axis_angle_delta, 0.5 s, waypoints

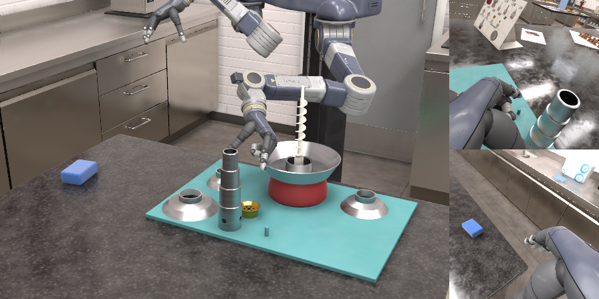R 473 -153 334, 24 34 -91, 82 -57 0, 96, tips 15 -12 123, 21 106 124, 4 106 125, -13 107 122, -28 104 102. L 642 452 168, 73 15 -67, 21 -98 0, 70, tips 15 12 123, 15 -102 125, 6 -43 75, -10 -40 66, -21 -39 59. Base. Camera 1536 1494 776, -57 -72 -39, -78 62 0

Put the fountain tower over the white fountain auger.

right position: 0.0 0.0 0.0
left position: 3.6 1.1 -1.8; gripper: 5.1; thumb: 0.0 -1.4 0.1; index: 0.0 1.0 0.0; middle: 0.0 0.0 0.0; ring: 0.0 0.0 -0.1; little: 0.0 0.0 0.0
base: 0.0 0.0 0.0
